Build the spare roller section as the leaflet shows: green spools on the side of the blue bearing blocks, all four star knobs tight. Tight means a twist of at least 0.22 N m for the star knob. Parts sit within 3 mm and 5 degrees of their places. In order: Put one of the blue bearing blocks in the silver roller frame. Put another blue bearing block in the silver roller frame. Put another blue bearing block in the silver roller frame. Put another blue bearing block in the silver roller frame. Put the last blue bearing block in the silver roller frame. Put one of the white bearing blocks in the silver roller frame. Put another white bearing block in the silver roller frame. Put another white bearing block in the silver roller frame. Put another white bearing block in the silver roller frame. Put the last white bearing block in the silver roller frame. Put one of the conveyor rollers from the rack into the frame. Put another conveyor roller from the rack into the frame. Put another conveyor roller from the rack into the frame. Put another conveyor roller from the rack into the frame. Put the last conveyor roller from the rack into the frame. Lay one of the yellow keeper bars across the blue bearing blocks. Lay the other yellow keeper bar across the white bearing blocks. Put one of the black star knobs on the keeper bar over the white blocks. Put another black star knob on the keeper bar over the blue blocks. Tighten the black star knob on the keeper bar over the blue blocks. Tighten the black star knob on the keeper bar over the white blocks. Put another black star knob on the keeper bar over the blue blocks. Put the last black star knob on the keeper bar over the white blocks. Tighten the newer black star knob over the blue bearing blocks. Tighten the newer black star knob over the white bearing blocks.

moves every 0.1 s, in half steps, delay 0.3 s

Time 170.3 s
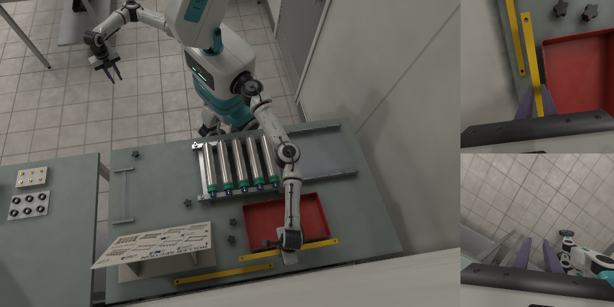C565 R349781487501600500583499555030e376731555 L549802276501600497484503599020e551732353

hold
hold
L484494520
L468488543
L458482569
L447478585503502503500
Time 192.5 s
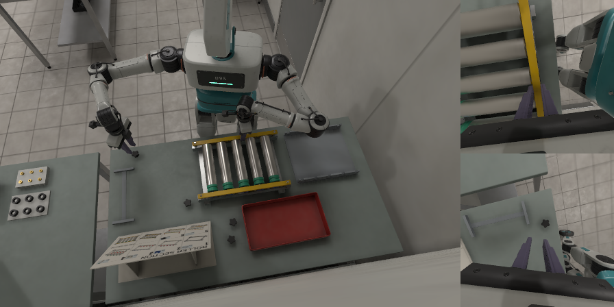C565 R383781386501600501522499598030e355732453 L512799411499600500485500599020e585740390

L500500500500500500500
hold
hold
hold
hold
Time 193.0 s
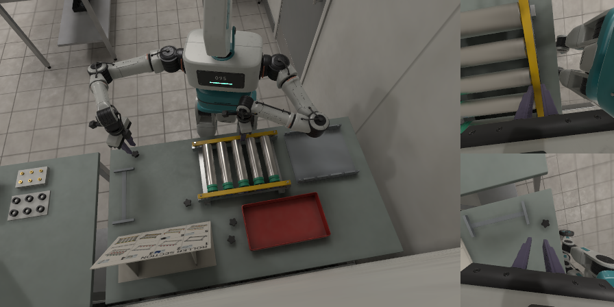C565 R383781386501600501522499598030e355732453 L512800411498600500485500599020e585740390

hold
L500500500500500500514
L500500500502500500508
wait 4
R500500500500500500505 L502500498
R495512507500488500500 L499482490498498500500
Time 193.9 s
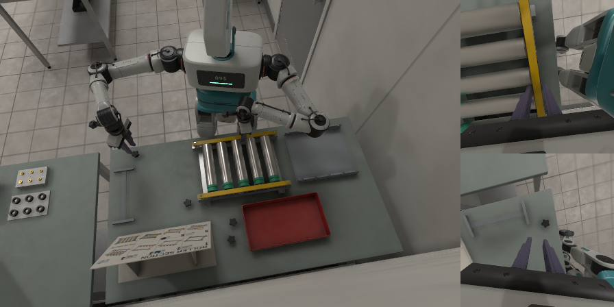C565 R383781386501600501522499598030e355732453 L512800411498600501485499599028e585740391

R488530514500472500516 L495462478498494502504
R481550525500452500500 L491466445499484508500
R478564533500438500526 L486484405498470512507
R476572533498432500500 L481496382496464517500
R474574532498432500500 L478498376494462517510
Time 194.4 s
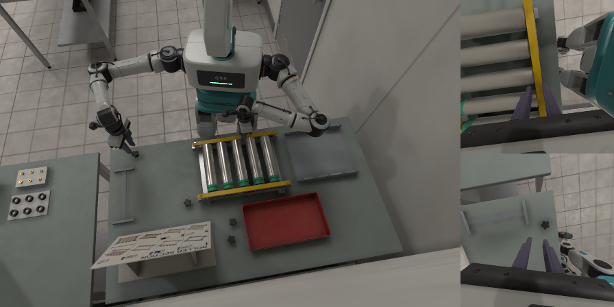C565 R382784388501600501512499599030e355732456 L512796408498600500483500599028e585738390

R481564523500454500500 L478500378490462515500
R491548511500482500500 L480502378490462515504e500504500
R496528502 L482502377490462515500e489504495
R498510500500500500500 L480498376488462514503e483504490
L478498374486462514500e476504487
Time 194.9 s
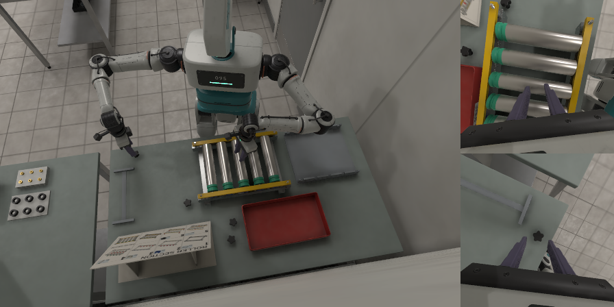C565 R375804396500600500457500590056e353734468 L507794375484598492450499587042e590739393

L479498372483462512504
L483496371483462512500
L484496373483462512503
L486498375483462510500
L486500377483462508504e445498481
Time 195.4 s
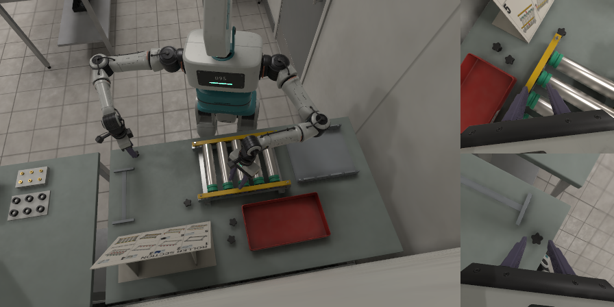C565 R375806396500600500456500590056e353735468 L502793341478594474423499563049e582740389

L486500377481462507500
L486500377481462507500
L485524387482466504500
L487552401482470502500
L492566435486480502500
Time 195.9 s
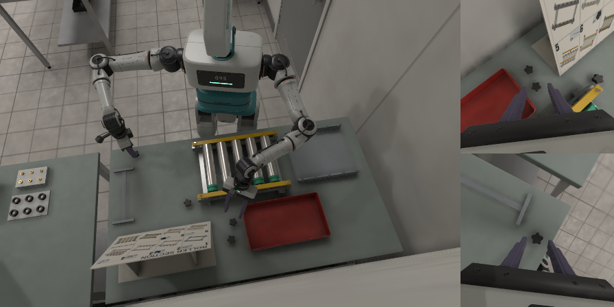C565 R375806396500600500456500590056e353734468 L499793310483588456407499536056e570740385

L494560469492490501500
L497538490
L496514499
hold
hold
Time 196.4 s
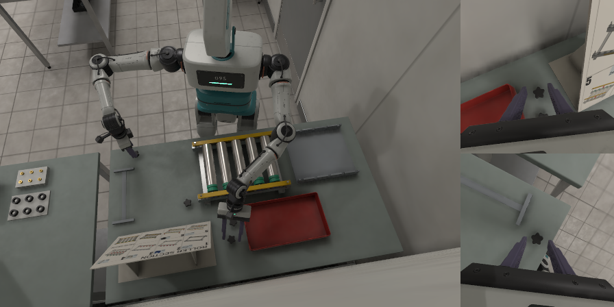C565 R375806396500600500456500590056e353734468 L497806289492583444401500513056e550747383

R502522500 L500522502
R504544501 L500542502
R502550502 L500548502e497516504
R500542500500502498500 L500542502
R500526500 L500524500
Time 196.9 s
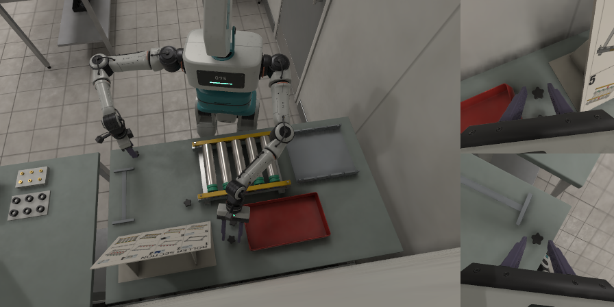C565 R375809396500600500456500590056e353735467 L497810289492582444401500514056e550749384

R500508500500500500500 L500508500
hold
R500498500500500500460 L500500500500500500460
R498500500500500500460 L500500500500500500460
R498500500500500500460 L498500500500500500460
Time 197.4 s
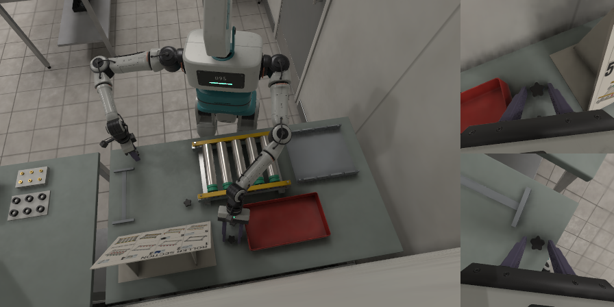C565 R376817397501600501457500590056e353736467 L497817289492582444401500514056e549751384

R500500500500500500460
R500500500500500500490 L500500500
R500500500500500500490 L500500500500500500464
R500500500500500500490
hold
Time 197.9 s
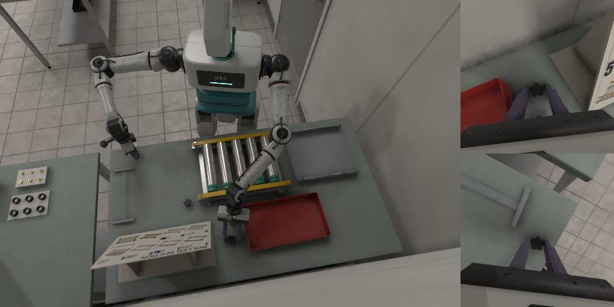C565 R375817397501600501457500590036e353736467 L497817289492582444401500514036e549751384

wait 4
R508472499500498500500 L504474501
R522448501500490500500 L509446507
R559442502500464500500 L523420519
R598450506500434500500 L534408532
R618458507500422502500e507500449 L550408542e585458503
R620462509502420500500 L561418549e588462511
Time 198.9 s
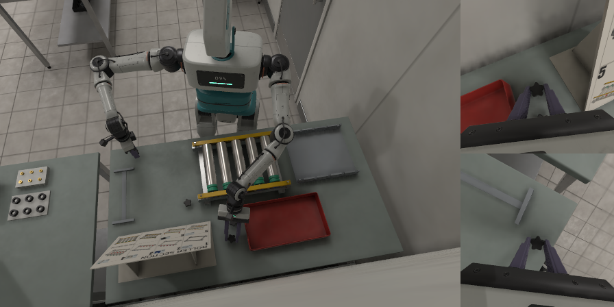C565 R379810397501600500451500587036e353735466 L498810290492582443401500514036e555748384

R618464509502420500500 L570436558e596470522
R616466509502422498500 L577456567502498500500
R618466509502422498500 L582478574
R620466511502422500500 L587492578502498500500
R622464508500422500500 L589500579
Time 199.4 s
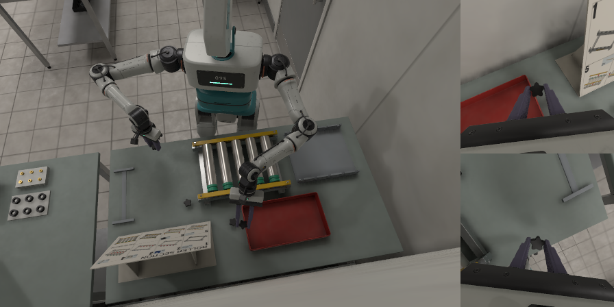C565 R410798399499600501405499531036e357736448 L513788304492582443401500514036e581739388

R618464509500422498500e571486396 L589500579502498500500
R606470508500428498500 L589502581
R588482507500438500500 L587504581
R557508503502462498500 L587502580502498500500
R528528500502486498500 L585502578
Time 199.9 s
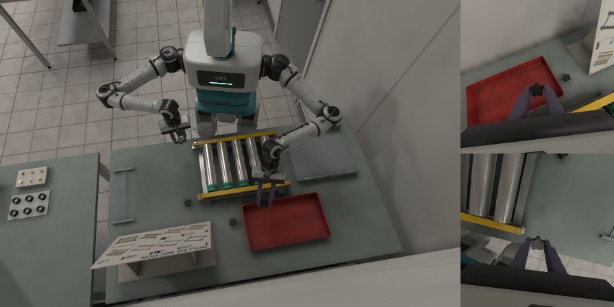C565 R442789402499600500409499459036e374734420 L536785325493581442401500512036e606739406

R510524501500498498500 L574508571
L560518559502498500500
L537530538
L518536516
L506524503
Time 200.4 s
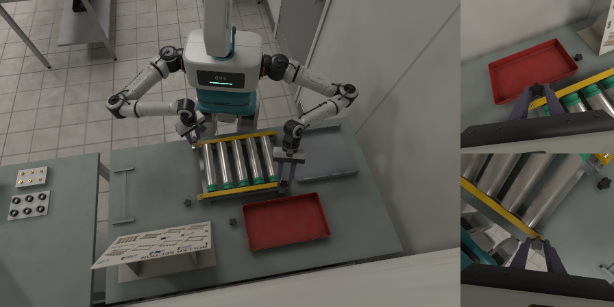C565 R453791402499600501422500438036e381737414 L556786344493581442401500511036e621736427

hold
hold
L500500500
hold
R498504498 L502504500
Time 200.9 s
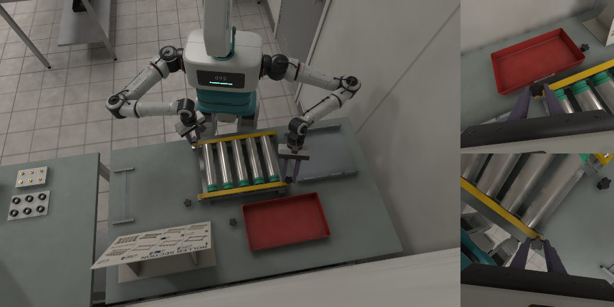C565 R453791402499600501421500438036e381737414 L562792349494582443401500510036e624735435

R498506498 L502506502
R498508500 L502508502
R498508500 L502508500
R498506500 L502510500
R500506498 L502512500502500500500
R500508500 L502514500
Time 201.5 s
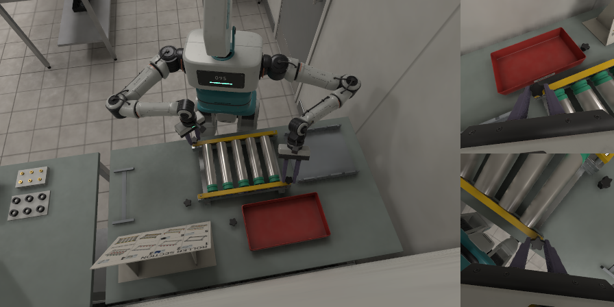C565 R453793402499600501421500438036e380737415 L562793349494582443401500510036e624735435

R498508500
R498504500
hold
hold
L502508500506498501500
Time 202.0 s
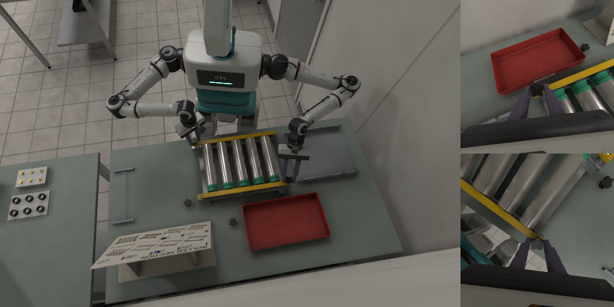C565 R453794402500600500421500438036e380738415 L562793349494581442401500511036e624735435

L502504502508496503500
L502502502506496501500
L504502501
L502506502
L500508502
L500510502
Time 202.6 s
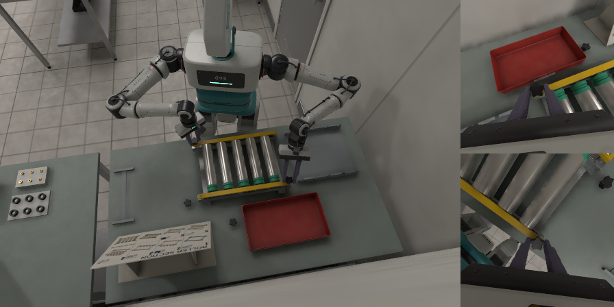C565 R453794402500600500421500438036e380738415 L562793349494583445400498508036e624735434

L500514502
hold
hold
L500510502
L500506502502498500500
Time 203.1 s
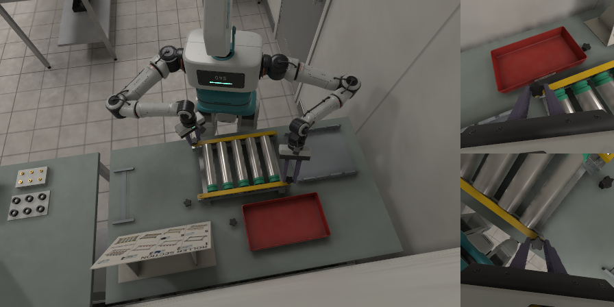C565 R453794402500600500421500438036e380738415 L562793349494583444400498508036e624735435

L498506500
L496506501
hold
L496506502
L498506502
L500506502
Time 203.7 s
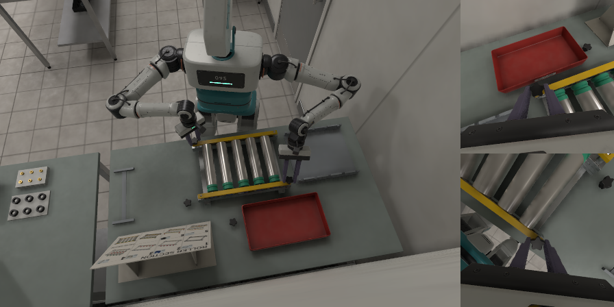C565 R453794402500600500421500438036e380738415 L562793349495583444400499507036e623735434

L500506500
L500506498
L498506498
L496506499
L498508500
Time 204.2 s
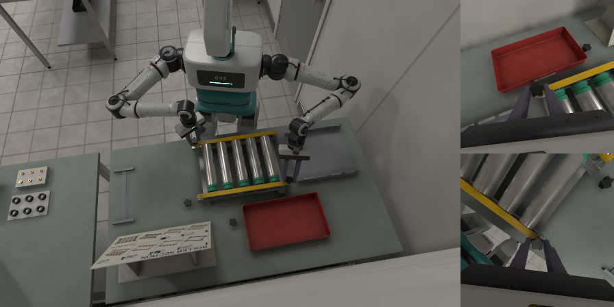C565 R453794402500600500421500438036e380738415 L562793349494583445400498508036e624735434

L498510500
L498512500
L498514500
hold
hold
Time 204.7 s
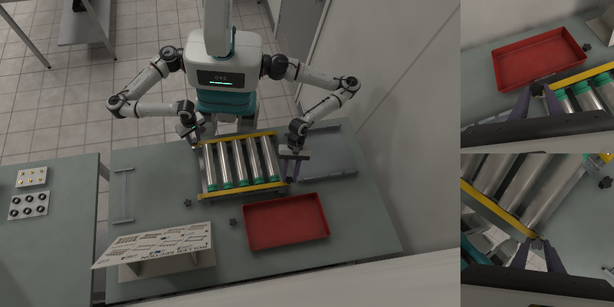C565 R453794402500600500421500438036e380738415 L562793349495583444400499507036e624735434

L498510500
L498508500
L496506499
L494506499
L494506501
L495506505
L499506504
L502506504
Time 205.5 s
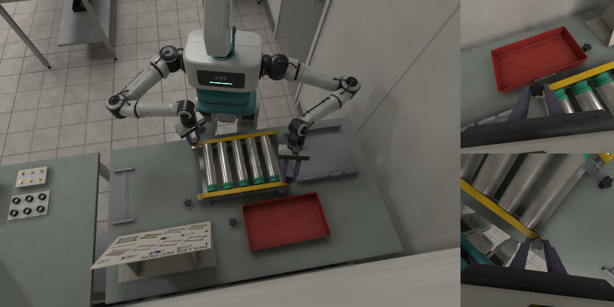C565 R453794402500600500421500438036e380738415 L562793349495583445400499507036e623736434

L504508501
L504508498
L502508498
L500508498
L500510498502500500500
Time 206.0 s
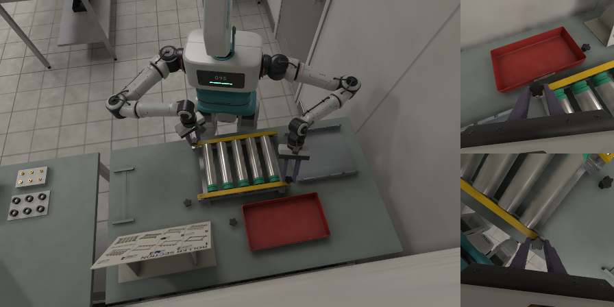C565 R453794402500600500421500438036e380738415 L562793350494583444400498508036e624735434

L500512500
L500514500
L500516500
hold
hold
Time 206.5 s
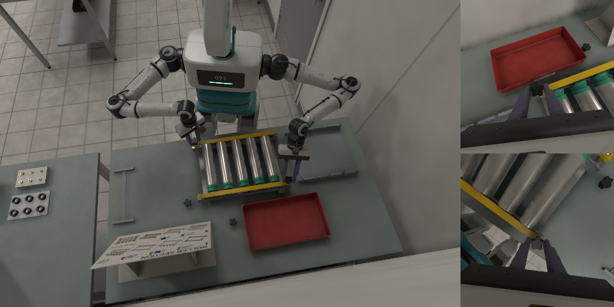C565 R453794402500600500421500438036e380738415 L562793350494583445400498508036e623735434

L500512500
L502508500
hold
hold
hold
hold
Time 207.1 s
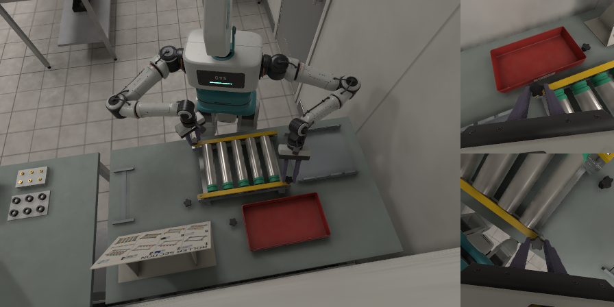C565 R453794402500600500421500438036e380738415 L562793349494583445400498508036e623735434

hold
L502510500
hold
L502508498
hold
L500510500
L498510500
L500510500
L500510502
hold
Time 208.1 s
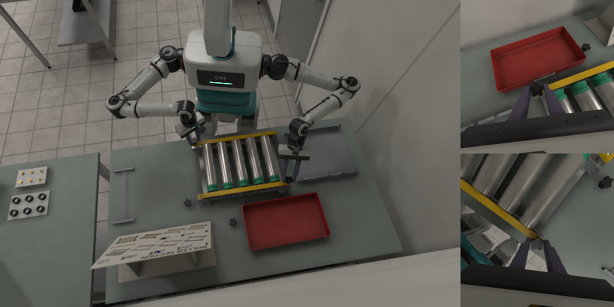C565 R453794402500600500421500438036e380738415 L562793349494583445400498508036e623735434

L502512504
L502512502
L504510501
hold
L506510499
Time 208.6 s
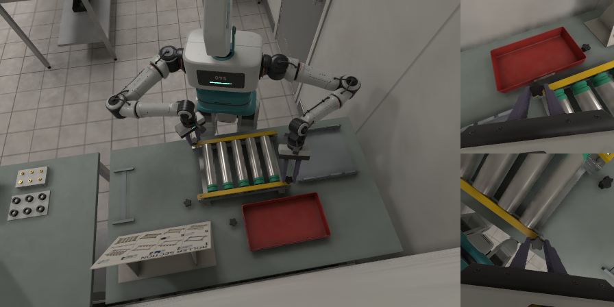C565 R453794402500600500421500438036e380738415 L562793349494583444400498508036e624735435

hold
L504508498
L502508498
L499508496
hold
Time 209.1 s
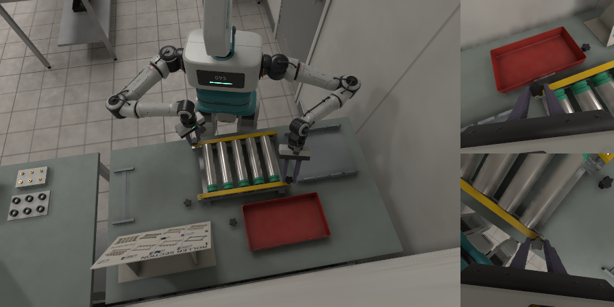C565 R453794402500600500421500438036e380738415 L562793349493583445400497508036e624735434

L498506496
L498508500
hold
L500508500
L500508498
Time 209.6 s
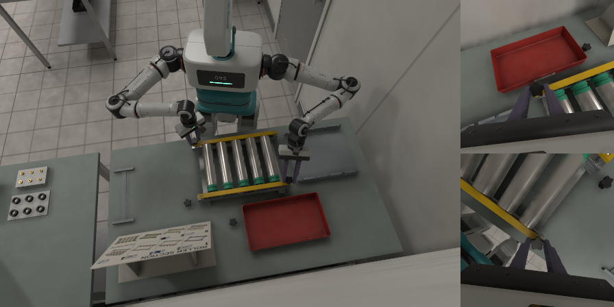C565 R453794402500600500421500438036e380738415 L562793349494583445400498508036e623736434

hold
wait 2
L500506498
L500506498502502498500
L498508498
L496508501500500500500
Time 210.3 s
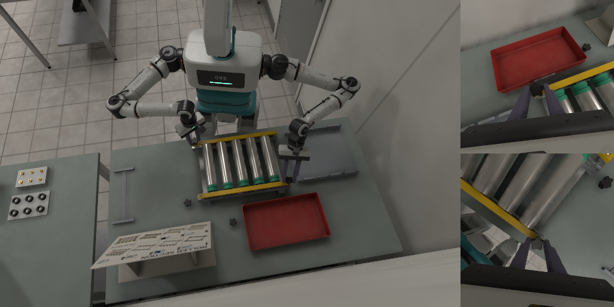C565 R453794402500600500421500438036e380738415 L562793349494583445400498508036e623736434

L494510501
L494510503
L493512505
L493512507
L495514509
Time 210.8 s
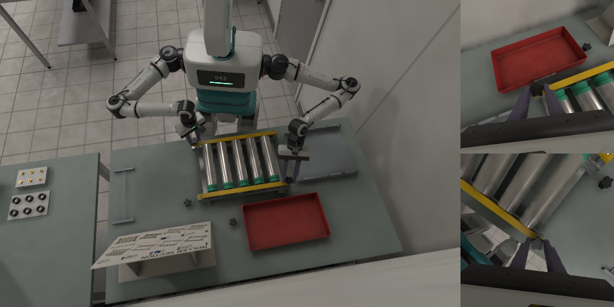C565 R453794402499600500421500438036e380738415 L562793349495583445400499508036e623736433

L499516508
L501516508
L503518510
L505518509
L505516507
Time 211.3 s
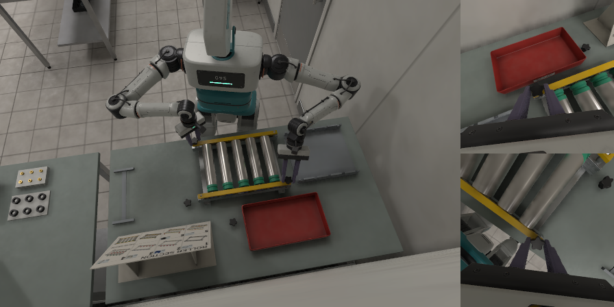C565 R453794402499600500421500438036e380738415 L561793349494582443400499508036e623736434

L504514503
L502514500
L502512498
L502510498
L501508496
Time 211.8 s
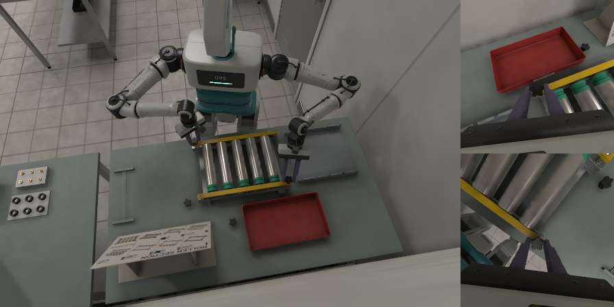C565 R453794402499600500421500438036e380738415 L562793350494583444400498509036e624735434

L499506496502500498500
hold
L501506496
hold
hold
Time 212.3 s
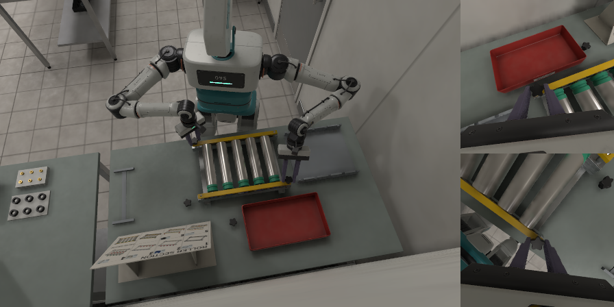C565 R453794402499600500421500438036e380738415 L562793350495584446400499508036e623736433

hold
hold
hold
L500508498
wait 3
L500506498
hold
L502508498
L504508498
L504506498
L505506495
hold
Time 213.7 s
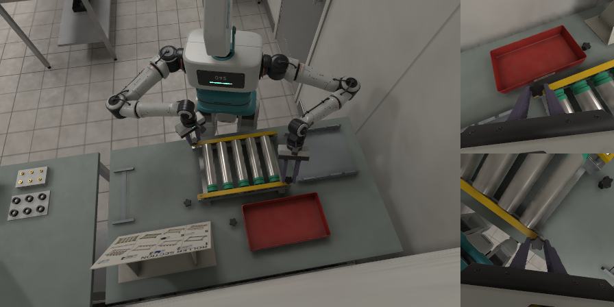C565 R453794402499600500421499438036e380738415 L562793349495584445400499509036e623736433

hold
hold
L502508498
L501508496
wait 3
L499508496
L500506498
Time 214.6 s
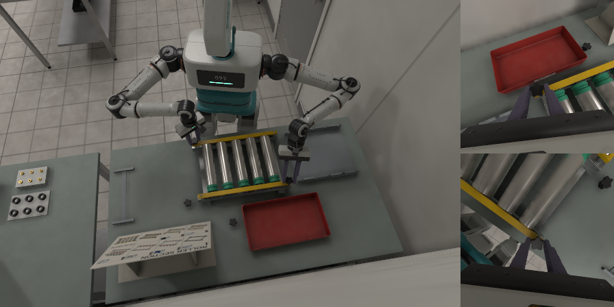C565 R453794402499600500421499438036e380738415 L562793349495584445400499509036e623736433

hold
L499506496
hold
L498506496
L495504495
hold
L496506497
L494506499
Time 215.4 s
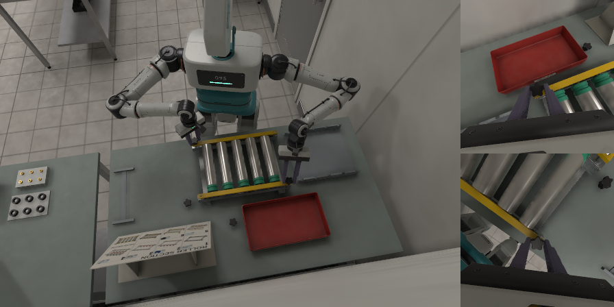C565 R453794402499600500421499438036e380738415 L562793348495584445400499508036e623736432

hold
L494508501
L494508503
L494510503
L495510505
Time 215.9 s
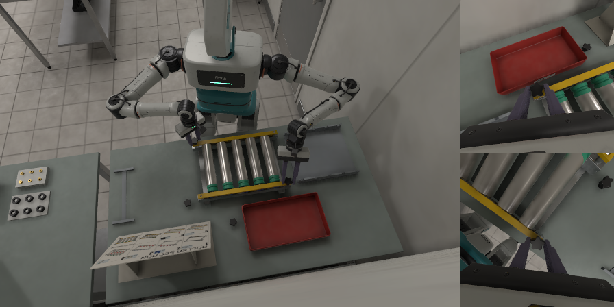C565 R453794402499600500421499438036e380738415 L561793348495583445400500508036e622736432

L493512505
L495514507
L495514509
L495516509
L495518511
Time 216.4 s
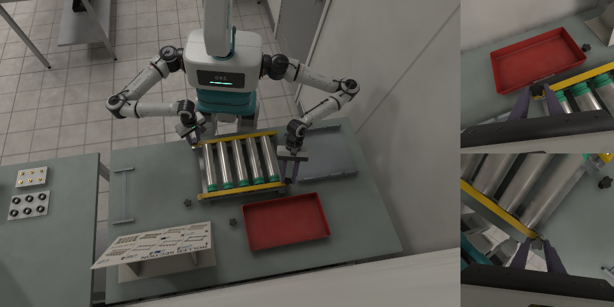C565 R453794402499600500421499438036e380738415 L561793348495583444400500508036e622736432

L498518512
L500518512
L501518508
L502516504506502499500
L502514502
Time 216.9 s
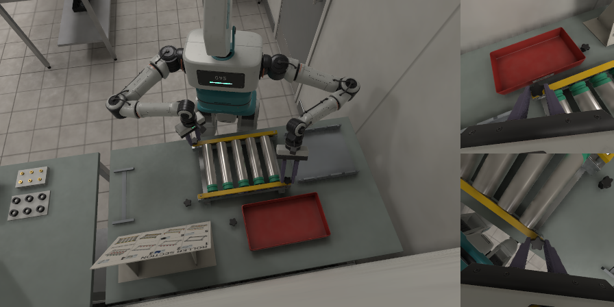C565 R453794402499600500421499438036e380738415 L560793349495582443400500509036e623736433

L502512498
L502510498
L501508496504502498500
L499506494
L499506494500500500500
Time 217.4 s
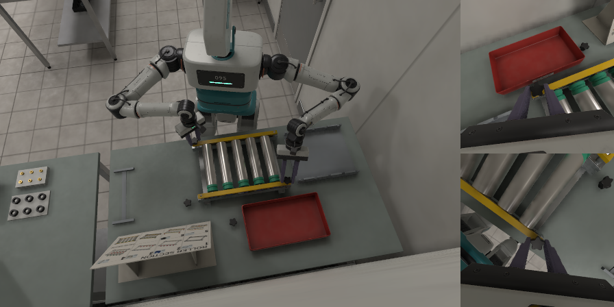C565 R453794402499600500421499438036e380738415 L560793349494583445400500510036e623736432

hold
L500506500
hold
L502506498
L502508498
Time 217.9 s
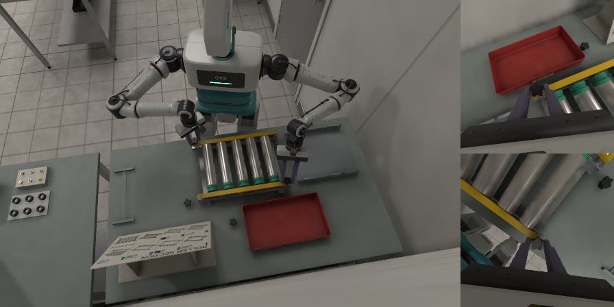C565 R453794402499600500421499438036e380738415 L560793348494584445401500510036e622737432

L501508496
L501508496502500498500
L500508498
hold
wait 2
L502508498
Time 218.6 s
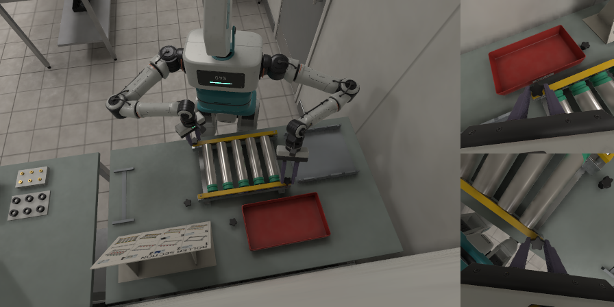C565 R453794402499600500421499438036e380738415 L560793348495584446401501511036e622737431

L502506498
L500506498
hold
L498508498
hold
L498508500
L500510502
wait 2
L502510502
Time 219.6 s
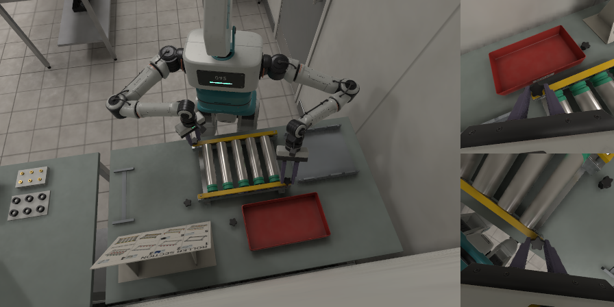C565 R453794402499600500421499438036e380738415 L560793348495584445401501510036e622737431

L504510499
hold
hold
L504508498
hold
L504506498
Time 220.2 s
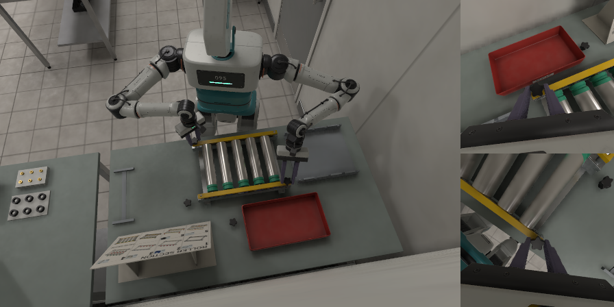C565 R453794402499600500421499438036e380738415 L560793348495584445401501511036e622737431

L501506496
L499506496
hold
hold
hold
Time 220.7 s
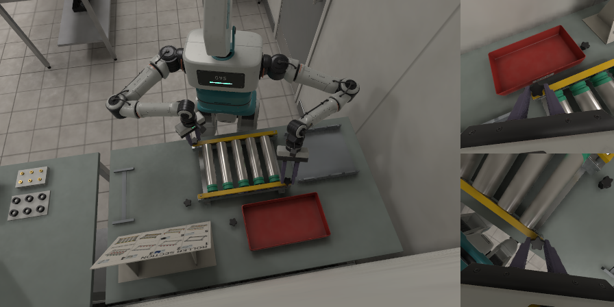C565 R453794402499600500421499438036e380738415 L560793348495584446401501511036e622737431

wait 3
L498508496
L496508499
L494508501
L496504502
L498502502
L500504498
L499504496
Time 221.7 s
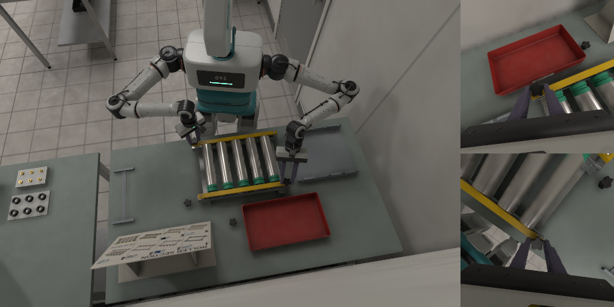C565 R453794402499600500421499438036e380738415 L560794348495584446401501510036e622737430

L499504496
L499506496
L499506496
L500506498
L500508498502500498500
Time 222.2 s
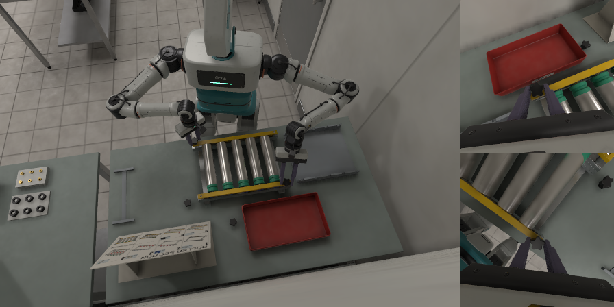C565 R453794402499600500421499438036e380738415 L560795347495584446401501510036e622738430

L500508498
hold
hold
hold
hold
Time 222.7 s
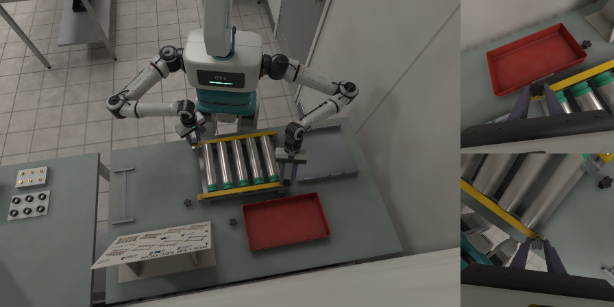C565 R453794402499600500421499438036e380738415 L560796347496584446401502510036e621738429

L500508498502500500500
R500500498500500500500 L500500498500500500500
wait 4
L500502500500500500514
L500502500500500500511
hold
hold
hold
